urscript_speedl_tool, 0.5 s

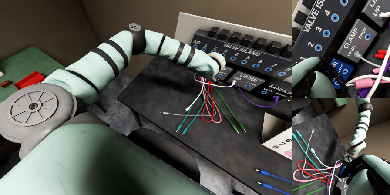R 396 247 77, 24 94 25, -72 0 70, 13, tips 14 22 90, 14 58 91, 5 36 62. L 275 423 390, -8 97 24, -59 15 -79, 0, tips 15 -31 91, 16 -43 93, 6 -38 53. Base. Head 30 56. Camera 539, -4 87 49, 100 5 0

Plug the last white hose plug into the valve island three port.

speedl(in_tool([0.000, 0.001, 0.000, 0.00, 0.00, 0.00]), a=5) # right
rq_move(214) # right
set_thumb([0.000, 0.000, 0.000]) # right
set_index([0.000, 0.000, 0.000]) # right
set_middle([0.000, 0.000, 0.000]) # right
speedl(in_tool([-0.022, 0.003, 0.010, 0.04, -0.01, 0.02]), a=5) # left
rq_move(255) # left
set_thumb([0.000, -0.002, -0.002]) # left
set_index([0.000, 0.000, 0.000]) # left
set_middle([0.000, 0.000, 0.000]) # left
set_base([0.000, 0.000, 0.000])
set_head([0.00, 0.00])
